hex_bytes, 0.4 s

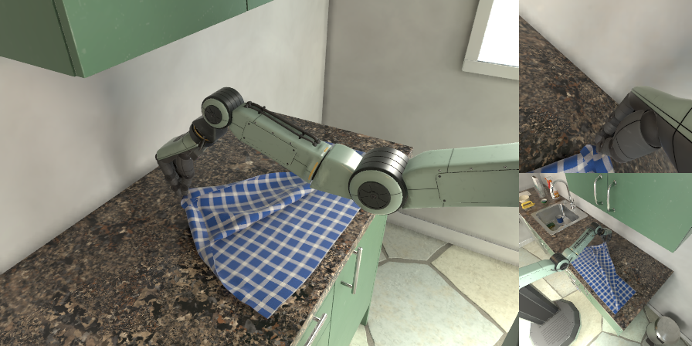R -210 598 805, -2 100 1, -91 -2 42, 0, tips 18 49 149, 27 58 149, 4 61 151, -16 58 146. Camera 681, -2 57 82, 100 3 0

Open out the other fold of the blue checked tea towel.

AFF8FC8BB68981B7D2FFC800800800800800800800800800800800800
